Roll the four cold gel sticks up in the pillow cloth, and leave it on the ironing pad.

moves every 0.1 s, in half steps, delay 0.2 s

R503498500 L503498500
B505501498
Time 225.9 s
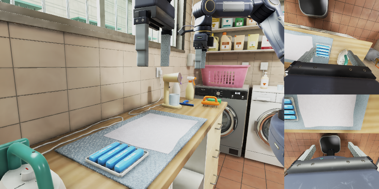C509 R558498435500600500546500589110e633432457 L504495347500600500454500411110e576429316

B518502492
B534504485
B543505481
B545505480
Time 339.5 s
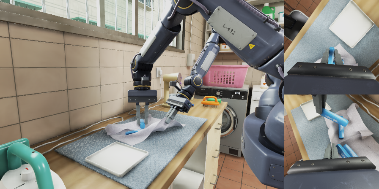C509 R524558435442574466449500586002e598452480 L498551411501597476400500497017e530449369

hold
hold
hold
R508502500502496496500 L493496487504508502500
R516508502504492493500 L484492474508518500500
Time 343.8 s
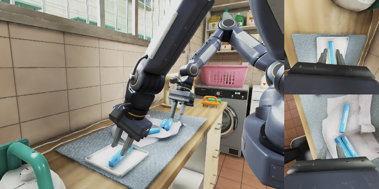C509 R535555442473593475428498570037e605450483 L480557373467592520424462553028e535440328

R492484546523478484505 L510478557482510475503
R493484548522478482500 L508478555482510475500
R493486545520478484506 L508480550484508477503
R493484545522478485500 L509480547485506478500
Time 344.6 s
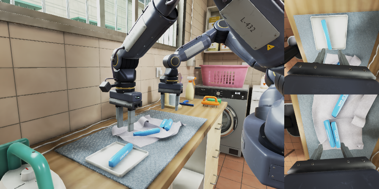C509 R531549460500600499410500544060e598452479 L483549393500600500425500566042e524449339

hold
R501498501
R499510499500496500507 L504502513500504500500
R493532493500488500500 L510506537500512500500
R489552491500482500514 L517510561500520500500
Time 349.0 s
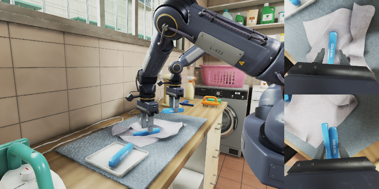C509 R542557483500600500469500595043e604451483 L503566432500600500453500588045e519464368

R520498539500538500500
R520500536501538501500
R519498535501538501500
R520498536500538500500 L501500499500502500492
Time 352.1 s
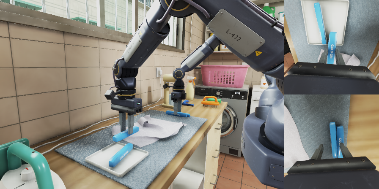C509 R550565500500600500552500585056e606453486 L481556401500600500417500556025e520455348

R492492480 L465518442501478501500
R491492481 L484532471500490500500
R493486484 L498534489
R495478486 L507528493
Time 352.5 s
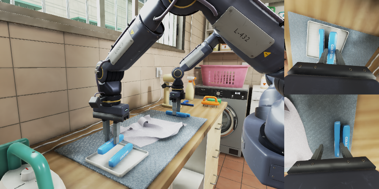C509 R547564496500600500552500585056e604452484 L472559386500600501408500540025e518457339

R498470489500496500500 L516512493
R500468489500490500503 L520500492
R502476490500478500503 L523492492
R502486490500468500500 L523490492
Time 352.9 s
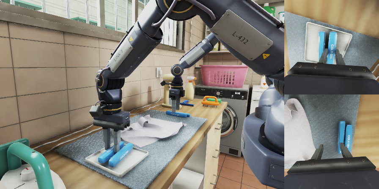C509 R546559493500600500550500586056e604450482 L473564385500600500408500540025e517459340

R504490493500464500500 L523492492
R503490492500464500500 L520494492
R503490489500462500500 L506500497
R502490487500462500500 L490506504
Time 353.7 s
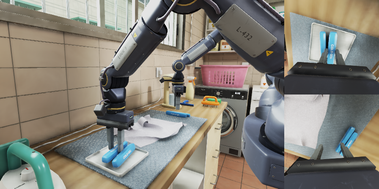C509 R547554489500600500501500600059e608448482 L476563384500600500408500540025e518457338

R503488486500464500500
R505490487500462500500 L501490501
R503490489500462500500 L501476501
R503490489500462500500 L503458503500500500507
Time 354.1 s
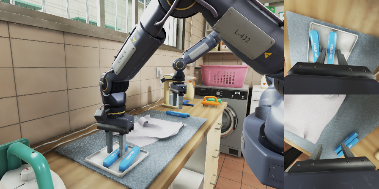C509 R547552486500600500474500597064e610447483 L476567384500600500408500540036e517458339

R505490487500464500500 L511448509500502500500
R505492487500464500504 L521448519500506500517
R503492489500462500500 L534450536500512500500
R503490489500462500505e507506510 L547452549500516500513
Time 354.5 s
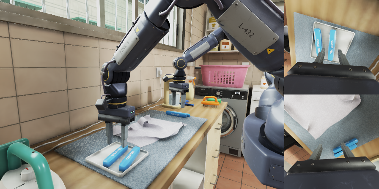C509 R547551484500600500448500586064e611447483 L478558385500600500409500541050e520454338

R503490489499462501500 L548460548500516500500
R503490489499464501500 L538468538500512500500
R502490487500464500500 L521482522500506500500
R503490489501466499500
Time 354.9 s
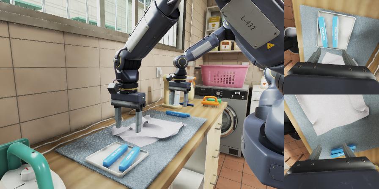C509 R547549482500600500426500568069e613447485 L487549394500600500414500550070e525448340

R503494492500478500500
hold
hold
hold
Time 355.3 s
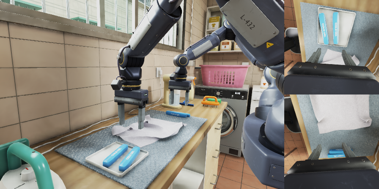C509 R548548480500600500414500552069e614447485 L488548396500600500414500552070e526447341

R503514480 L514514517500512500500
R503530459 L524528535500522500500
R503540448 L531538548500528500500
R503540448 L530538549501528501500
R506538448 L530538546500526500500
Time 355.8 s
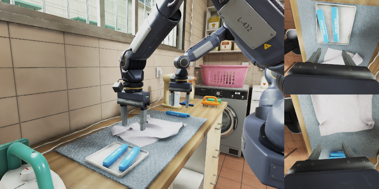C509 R548551476500600500415500552069e612448484 L491551400500600500419500558070e524449344

R504532455 L526532539500522500500
R502516473 L515516522500512500500
hold
L503498500
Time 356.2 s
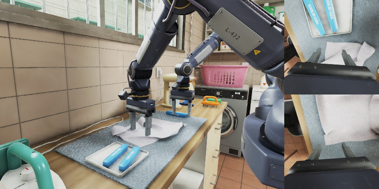C509 R548559465500600500415500552069e605450483 L496559409500600499431500572070e521454351

hold
R500502500 L501502499501500501500
R500522497501500501500 L503522500503502503500
R500542494503500503500 L506540503504504502500
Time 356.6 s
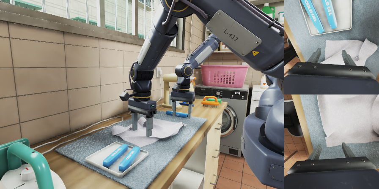C509 R548560464500600500415500552069e605450482 L497560410500600500433500574070e521454352

R502542496 L506542503503504500500
R503532497503500503500 L504534502501504501500
R503524497 L504526499
R503520497500500503490 L503520500501500501488
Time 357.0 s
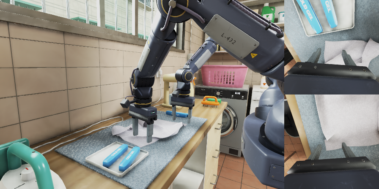C509 R548567464499600501415498552069e601453482 L498567411499600502434498575070e519457354

R500510500499500501500 L500510500
R499504501500500500478 L499504501500500500476
hold
R497504503500500500466 L500504503501500501490
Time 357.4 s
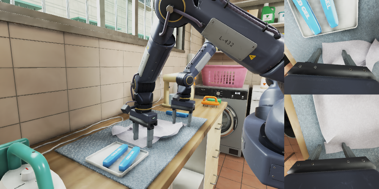C509 R548570463497600501415497552069e599454482 L498570411499600502435498576070e518459355

L501504501500500500490
R499502501501500501465 L501504501500500500490
R503502500 L500504503500500500490
R503504500500500500490 L500504503500500500490
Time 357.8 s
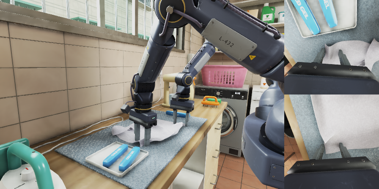C509 R547570464498600501415497552044e598455483 L497570411498600502435498576046e518459355

R503504500499500499490 L500504500500500500490
R503504500500500497490 L500504500501500499490
R503504500500500497493 L500504500501500499490
R501504501499500499495 L499504501
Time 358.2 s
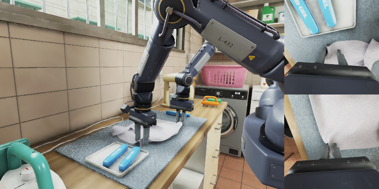C509 R546570464497600502415496552014e598455483 L497570412498600502435497576036e518459356

R499504501 L503502500499500499490
R497502503 L501502501499500499490
L500502500499500499491
R497500503 L500500500499500499491
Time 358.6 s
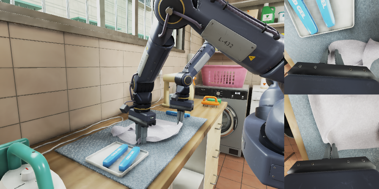C509 R547570464498600501415498552003e598455483 L497570413498600503435496576017e518460356

R497484503 L501484501
R497466503499500499500 L498466504499500499500
R497454503 L498454504497500497495
R497458503499500496500 L500458503
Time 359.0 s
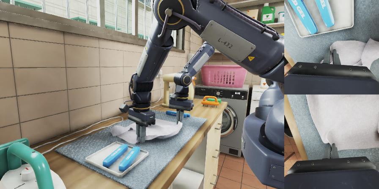C509 R546569465498600501415498552003e599455483 L496569413499600502435498576006e518460356

R497472500 L499472501497500500500
hold
hold
hold
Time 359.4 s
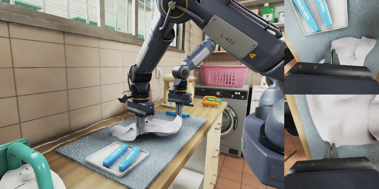C509 R545561465500600500415500552003e602452482 L496561414500600500435500576003e520456355

hold
hold
R503500500
R503502500
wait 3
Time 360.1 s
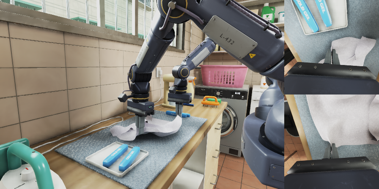C509 R545562465500600500415500552003e602452483 L496561414500600500435500576003e520456355

R495478521501500501500 L500474497501488501500
R490458542501500504500 L499448496503476503500
R487448553501500504500 L500432494504470504500
R487448553503500503500e526496514 L500432494504468504500
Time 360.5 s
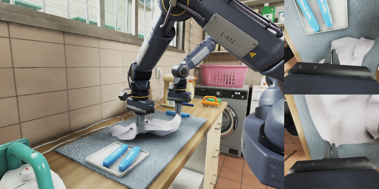C509 R544559469499600501415499552003e603452483 L495558413499600501430499572003e520455354

R484446556503500503500 L493430498504470504500
R484444553503500506500 L487430501504478507500
R479436547504500507500 L479424506508486512500
R478432538507500510500 L474426511508496514500e520480481
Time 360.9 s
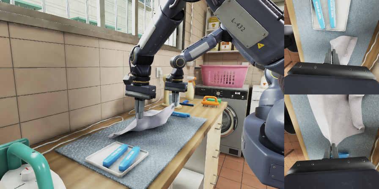C509 R541548480497600502415496552003e609449485 L494543413495600503417494555003e527447350

R472424532508500514500 L470426515509500516500
R470420526511500517500 L468426516509500516500
R468420522511500517500 L468424516509500516500
R468420522511500517500 L466426516509500516500
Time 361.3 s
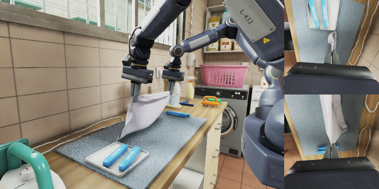C509 R535533489488599507415486552003e615446484 L488528416485598509416482551003e532441347

R464422526511500517500 L461432520509500516500
R457424527511500517500 L454438524509500519500
R452436528511500517500 L450450525509500519500
R448450532512500519500 L448462527511500517500
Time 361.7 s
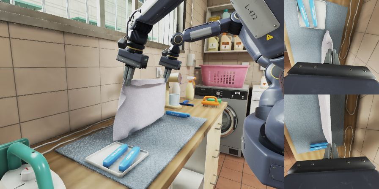C509 R528516494476596515418472550003e618441480 L480513420474595516419469550003e535438345

R445464535512500519500 L447472528511500517500
R440472535511500520500 L445478530511498517500
R438478536509500519500 L444482531509498516500
R442482535509500516500 L445484532509500516500
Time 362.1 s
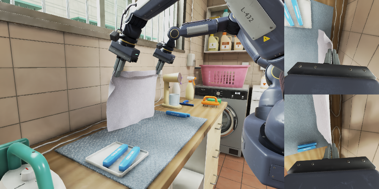C509 R516506501464590522423457547003e615441479 L469505427463590523423456547003e534440348

R444484534509500516500 L448484530508500517500
R448486530509500516500 L454486524507500516500
R470490518 L473490515505500509500
R491494505
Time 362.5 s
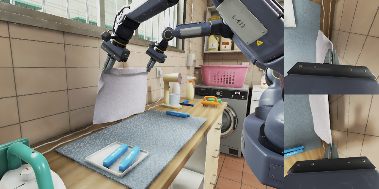C509 R503503509453584528428446543003e609445480 L457502434453584528429445544003e531443353

hold
R504498499501500501500
hold
hold
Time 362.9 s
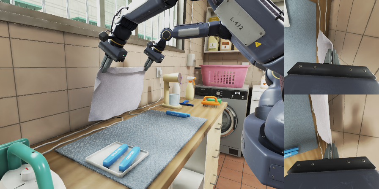C509 R501502511451582529430443542003e607447480 L455501435451582530430443543003e530444355

hold
hold
hold
hold
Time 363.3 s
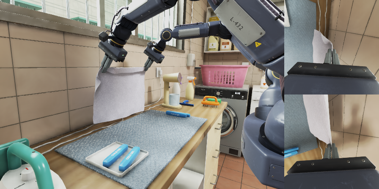C509 R501502511451582530430443542003e607447480 L455502435451582530430443543003e530444355

hold
hold
hold
hold
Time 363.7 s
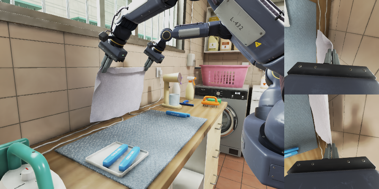C509 R501502511451582530430443542003e607447480 L455502435451582530430443543003e530444355

hold
hold
hold
hold
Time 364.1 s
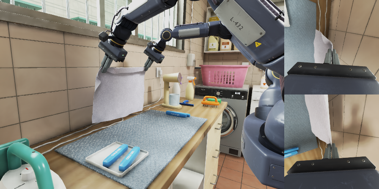C509 R501502511451582530430443542003e607447480 L455502435451582530430443543003e530444355

hold
R509522495499500499500 L509522495499500499500
R516546491497500494500e498510513 L516548491496500496500
R522558488496502493500e500512514 L520558486496500493500
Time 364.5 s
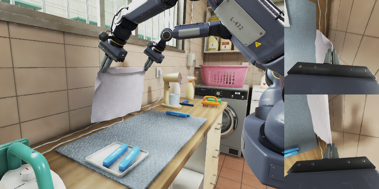C509 R501502511451582529430443542003e607447480 L455502435452582530430443543003e530444355

R527562485495500491500 L526560484495500491500
R539562477493500487500 L539562477495500489500
R549560473492500486500 L550560472492500486500
R555560468491500484500 L555560468491500484500
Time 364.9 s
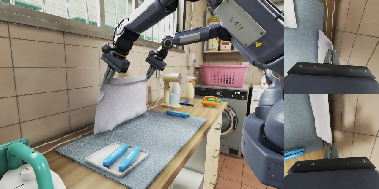C509 R505515508456586526426449544003e607448483 L460515433456586526427449545003e529445354

R555558468491500484500 L553558469491500484500
R556560469489500483500 L555560468489500483500
R555558470489500483500 L553558469489500483500e489510491
R555558468492500483500 L553558469492500483500
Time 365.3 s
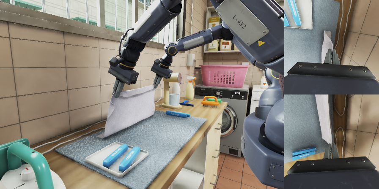C509 R516529501466592520421461548003e610448484 L471528426466592520421461548003e529444352

R556560466492500483500 L555560468492500483500
R552554470491500484500 L552554468491500484500
R550552472491500484500 L550552469491500484500
R549550473491500484500 L550550472491500484500
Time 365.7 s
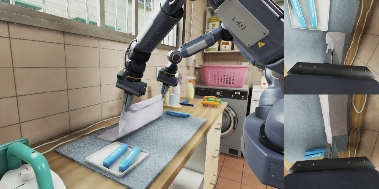C509 R528541494478597514417474550003e611448485 L482541419478597514418474550003e527446350

R549552470491500484500 L550552472491500484500
R552552470491500484500 L549552470491500484500
R549550470491500484500 L549550470491500484500
R550550472491500484500 L549550470491500484500
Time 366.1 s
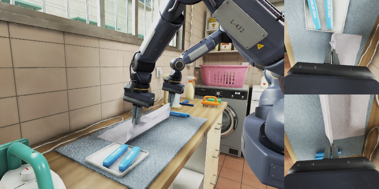C509 R538553488489599507415487551003e610451486 L492553413489599507415487552003e526448351

R549548473492500486500 L548546472492500486500
R539536477e495516510 L539536477495500491500
R529524481499500496500 L530526482
R526518484 L527520485
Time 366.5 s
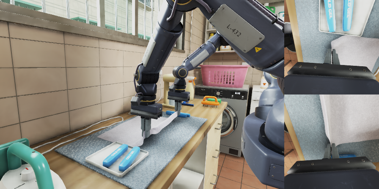C509 R548564482499600500414499552003e608454488 L502563407500600501415499552003e523451352

R526518487500500500500 L524518485
R516510491 L514510489
hold
hold
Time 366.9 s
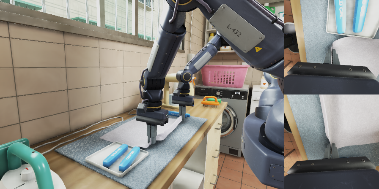C509 R553568479500600500415500552003e608455489 L507568404500600500415500552003e523451352

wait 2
R513500502 L506502500
R521502505 L508502503
R524504505 L508504506
R525504504 L508504506
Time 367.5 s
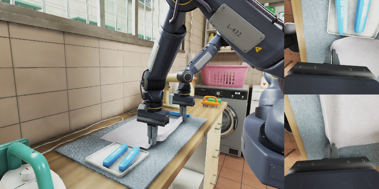C509 R554568479500600500414500552003e609454489 L507568404500600500415500552003e523451353

R524502505 L508502506
R524502505500500500521 L507502504500500500521
R517500503 L504502502
hold
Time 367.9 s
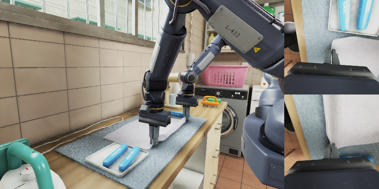C509 R558569480500600500414500552003e612453489 L509569405500600500415500552003e523452354

hold
hold
hold
R503500497 L503498497
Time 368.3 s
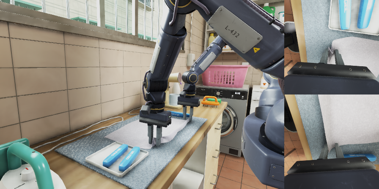C509 R560569480500600500415500552024e613453490 L510569406500600500415500552024e523452355

R512500492 L513500493
R522500485 L522500488
R527500482 L526500484
R530498482 L526498484
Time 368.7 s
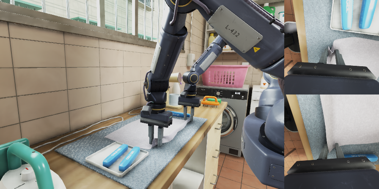C509 R562569479500600500414500552024e613452489 L511569405500600500415500552024e523452355

R532496481 L530496482
R533492480 L533494483
R533490480 L532492481
R535486481 L532488481
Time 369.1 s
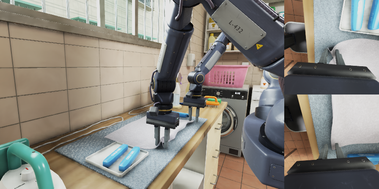C509 R568569475500600500414500552024e615450488 L517569401500600500415500552024e525449354

R526472487 L526478484
R512456492500500500513 L520466489500500500507
R484450498 L507456502
R460454504500500500531 L492450515499500499529
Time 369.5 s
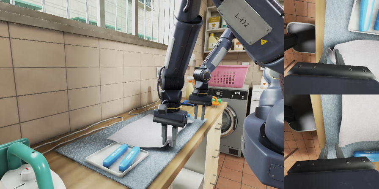C509 R574564472500600500415500552024e619445485 L523565398500600500414499552024e529445352

R440462510 L475454532
R432470512500500500539 L465462547500500500540
R433474511 L465470550500500500530
R440476510 L470474544
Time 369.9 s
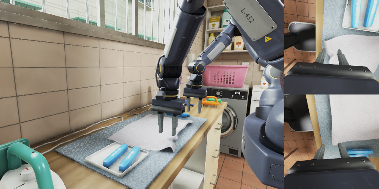C509 R564555474500600500414500552052e621442483 L520556403500600500414500552047e532441348

R463484505 L482484525
L496494507
hold
hold
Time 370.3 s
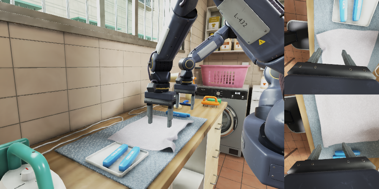C509 R554552476500600500414500552070e616445484 L514551410500600500414500552070e530443352

hold
hold
hold
L501500499
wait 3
R469506510500500500490 L471506510500500500490
R433514522500500500477e449544518 L441514525500500500476
